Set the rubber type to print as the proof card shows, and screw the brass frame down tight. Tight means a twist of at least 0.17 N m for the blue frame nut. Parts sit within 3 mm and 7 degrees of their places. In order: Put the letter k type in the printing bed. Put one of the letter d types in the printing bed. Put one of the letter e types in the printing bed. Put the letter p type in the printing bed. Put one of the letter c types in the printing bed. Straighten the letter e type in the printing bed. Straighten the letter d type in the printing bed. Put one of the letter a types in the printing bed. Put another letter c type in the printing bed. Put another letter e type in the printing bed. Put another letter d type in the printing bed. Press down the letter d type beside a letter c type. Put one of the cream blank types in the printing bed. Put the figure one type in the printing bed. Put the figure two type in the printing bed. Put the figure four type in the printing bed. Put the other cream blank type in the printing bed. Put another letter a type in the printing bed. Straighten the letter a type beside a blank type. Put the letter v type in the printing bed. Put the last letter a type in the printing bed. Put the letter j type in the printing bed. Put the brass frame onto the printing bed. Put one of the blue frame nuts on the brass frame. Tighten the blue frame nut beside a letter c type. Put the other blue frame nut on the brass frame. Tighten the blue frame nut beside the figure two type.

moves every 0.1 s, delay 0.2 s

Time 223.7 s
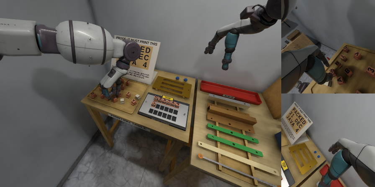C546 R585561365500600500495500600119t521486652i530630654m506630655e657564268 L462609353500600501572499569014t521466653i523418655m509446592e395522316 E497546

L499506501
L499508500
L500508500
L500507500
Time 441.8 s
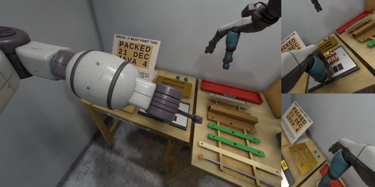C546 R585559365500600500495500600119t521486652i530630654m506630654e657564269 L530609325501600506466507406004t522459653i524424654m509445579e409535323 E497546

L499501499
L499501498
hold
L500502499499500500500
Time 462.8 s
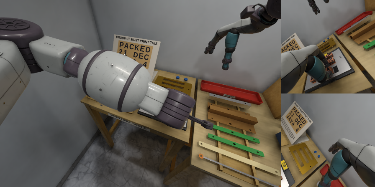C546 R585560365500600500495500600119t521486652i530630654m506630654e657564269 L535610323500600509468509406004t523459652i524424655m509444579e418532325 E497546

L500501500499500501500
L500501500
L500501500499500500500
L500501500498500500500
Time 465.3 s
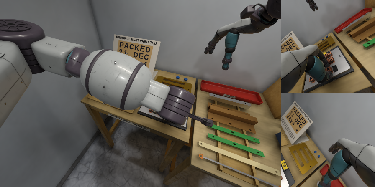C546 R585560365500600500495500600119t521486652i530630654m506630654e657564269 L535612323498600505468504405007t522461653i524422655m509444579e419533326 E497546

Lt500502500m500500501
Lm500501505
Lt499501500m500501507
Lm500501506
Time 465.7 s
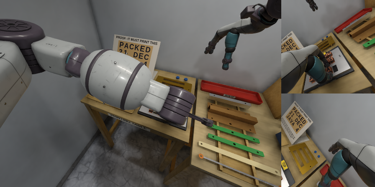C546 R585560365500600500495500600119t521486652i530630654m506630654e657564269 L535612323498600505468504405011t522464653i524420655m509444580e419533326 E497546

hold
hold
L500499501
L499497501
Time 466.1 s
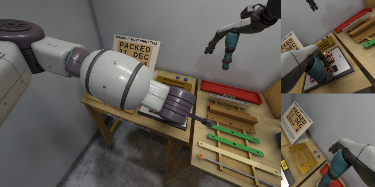C546 R585560365500600500495500600119t521486652i530630654m506630654e657564269 L535612323498600505468504405011t522464653i524419655m509446586e419533326 E497546

L500495501
L500494501
L500493500499500499500t500501500i499499499m500500503
L499491500498500499500i499499500m500500504e495493498
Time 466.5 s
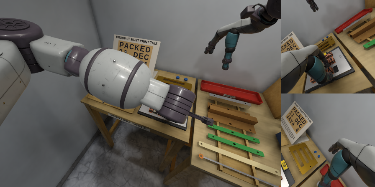C546 R585560365500600500495500600119t521486652i530630654m506630654e657564269 L535611324498600505468504405011t522464653i524419655m509446587e418532325 E497546

L497487503497500499500
L494484506497500499500m499500503
L489487510498499499500
L484490515m500500502
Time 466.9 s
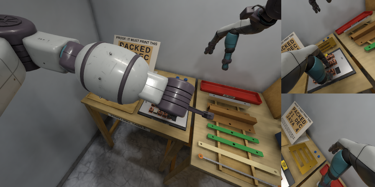C546 R585561365500600500495500600119t521486652i530630654m506630654e657564269 L534607325499600502468502405013t522465653i523418655m509446590e416530325 E497546

L477495522499498500500e473495490
Re500502501 L471498527499497500500
L466499530499497500500e464497485
Re499503502 L463500531500497500500t500501501
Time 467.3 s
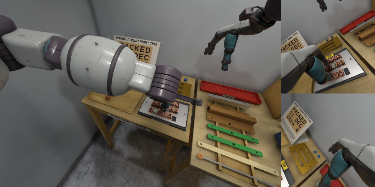C546 R585562365500600500495500600119t521486652i530630654m506630654e657565268 L526604332500600500471500404013t522465653i523418655m509446593e407528322 E497546

L463498534501497500500e465497483
L462503533500497500500
L462500534500496500500e469499482
L461501533500496500500
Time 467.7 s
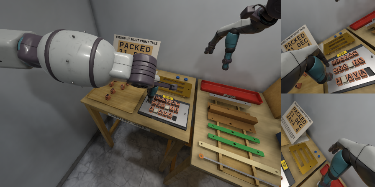C546 R585560365500600500495500600119t521486652i530630654m506630654e656564269 L509602347500600500475500403014t522466654i523418655m509446593e388526313 E497546

L460501532500497500500
L459502532500497500500e474501482
Re500501501 L460500533501496500500
L462500532500496500500
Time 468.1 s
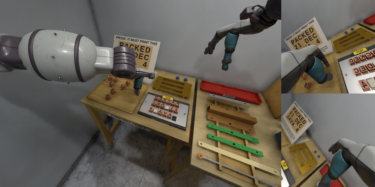C546 R585561365500600500495500600119t521486652i530630654m506630654e657564269 L494603360500600499479499402014t522466654i523418655m509446593e379528308 E497546

L465499531500497500500
L468504528500498500500
L474506524501498500500
L479510519501498500500
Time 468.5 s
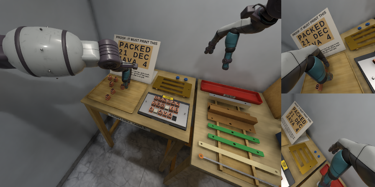C546 R585560365500600500495500600119t521486652i530630654m506630654e657564269 L477603374500600499484499401014t522466654i523418655m509446593e369528300 E497546

L486511512e496504497
L491508507500499500500
L497505503
L500503501
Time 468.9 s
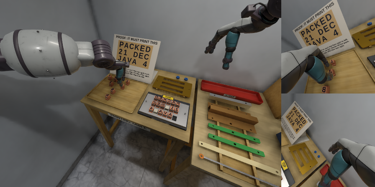C546 R585560365500600500495500600119t521486652i530630654m506630654e657564269 L471606380500600499486499401014t522466654i523418655m509446593e367529298 E497546

hold
hold
L500500500
hold
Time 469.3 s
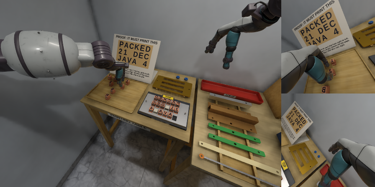C546 R585559365500600500495500600119t521486652i530630654m506630654e656564269 L470607380500600499486499401014t522466654i523418655m509446593e367529298 E497546

hold
L500501500501499500500
L501503500
L501505500
L500506500
L500507500
L500507500
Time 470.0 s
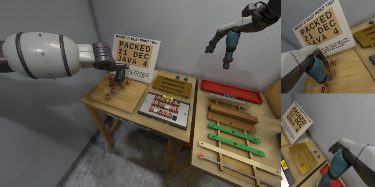C546 R585559365500600500495500600119t521486652i530630654m506630654e656564269 L471608380500600500487500401014t522466654i523418655m509446593e367530298 E497546

L500507501
L500507501
L500507500
L500505500
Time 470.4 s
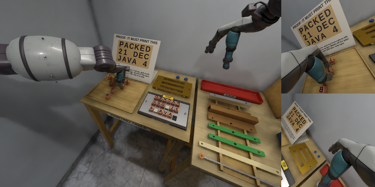C546 R585559365500600500495500600119t521486652i530630654m506630654e656564269 L471611380500600500487500401014t522466654i523418655m509446593e368532299 E497546

L500503500
hold
hold
Lt500497500i500503500
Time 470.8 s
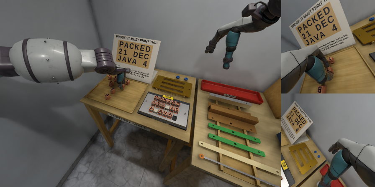C546 R585559365500600500495500600119t521486652i530630654m506630654e656564269 L471614380500600500487500401014t522466654i523418655m509446593e368533299 E497546

Lt500494500i501506500
Lt500494500i501506500
Lt500494500i501507500
Lt500498499i500502499
Lt500494498i500507498m500500499
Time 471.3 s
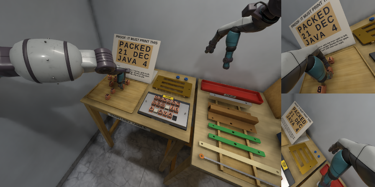C546 R585559365500600500495500600119t521486652i530630654m506630654e656564269 L471614380500600500487500401007t522461654i524423655m509446593e368533299 E497546

Lt501488496i502512496m500501496
Lt501485495i502515495
Lt501486496m500500496
Lm500500496
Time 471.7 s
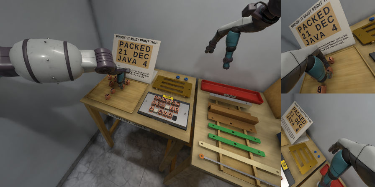C546 R585559365500600500495500600119t521486652i530630654m506630654e656564269 L471614380500600500487500401005t521460653i524424655m509446591e368533299 E497546

Lm500500496
Lm500500496
hold
Lm500500496
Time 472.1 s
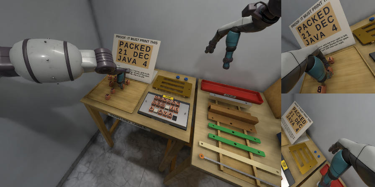C546 R585559365500600500495500600119t521486652i530630654m506630654e656564269 L471614380500600500487500401004t521460653i524425655m509446586e368533299 E497546

L500498500
L500495500500500501500
L500491500t502486496m500499498
L500487499e500491499
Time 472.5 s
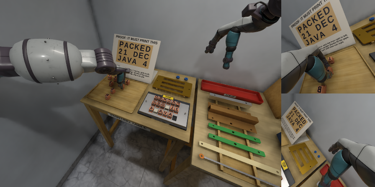C546 R585559365500600500495500600119t521486652i530630654m506630654e656564269 L471613380500600500487500401004t521460653i524425655m509446581e368533299 E497546

L500485499
L501483499
L503485497
L506485496
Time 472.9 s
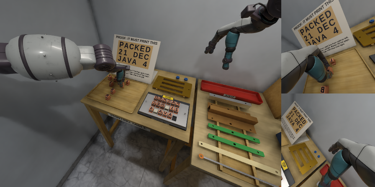C546 R585560365500600500495500600119t521486652i530630654m506630654e657564269 L471609381499600501487500401004t521460653i524425655m509445579e368531299 E497546

L511487491499501500500e503490502
L517489486499502500500
L523493480500502500500
L529497476500502500500e510497509
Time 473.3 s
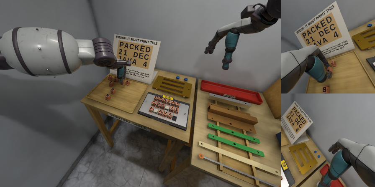C546 R585560365500600500495500600119t521486652i530630654m506630654e657564269 L473603378499600500487500401004t521460653i524425655m509445579e368528299 E497546

L533500472500503500500
L536501470500503500500
L537498470500503500500e521496515
L537499468499503500500
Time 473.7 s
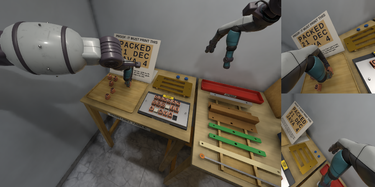C546 R585558365500600500495500600119t521486652i530630654m506630654e656564269 L485600368499600500483500401004t521460653i524425655m509445579e373525302 E497546

L537500468499503500500e526496517
L537503468499503500500
L536501470501503500500
L536500470502503499500e529499516
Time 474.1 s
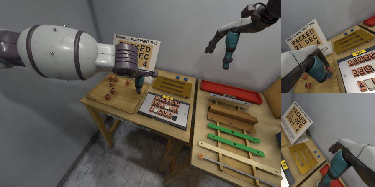C546 R585559365500600500495500600119t521486652i530630654m506630654e656564269 L500600355500600500479500402004t521460653i524425655m509445579e382525309 E497546

L537501468502503499500
L537499469502503499500
L537501469501503499500e536502516
Re500502501 L537501472502503499500
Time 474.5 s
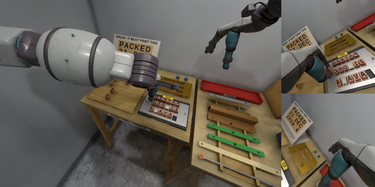C546 R585560365500600500495500600119t521486652i530630654m506630654e657564269 L516601342500600503475503403004t521460653i524425655m509445579e394525316 E497546

L535501472502503499500e539500514
L531501473502503499500
L525498479502502499500
L519503482502502499500
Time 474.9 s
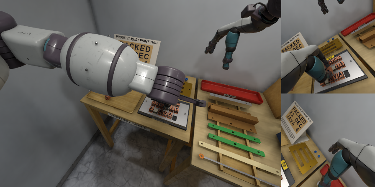C546 R585560365500600499495501600119t521486652i530630654m506630654e656564269 L531601329502600505471505404004t521460653i524425655m509445579e410526323 E497546

L512505489
L507507493502501499500
L503506497e506501501
L501504498
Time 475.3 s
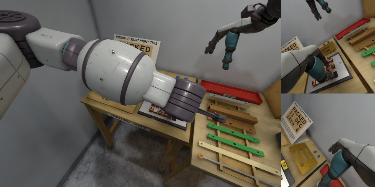C546 R585560365500600500495500600119t521486652i530630654m506630654e656564269 L540602322503600508468509406004t521460653i524425655m509445579e420528326 E497546

L500501500
hold
hold
hold
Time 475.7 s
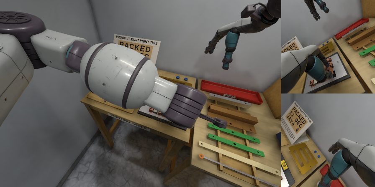C546 R585560365500600500495500600119t521486652i530630654m506630654e657564269 L541604321504599509468510406004t521460653i524425655m509445579e422529326 E497546

hold
L500501500500499501500
L500503501500498502500
L501504501500497502500
L501504500500497501500
L501504500
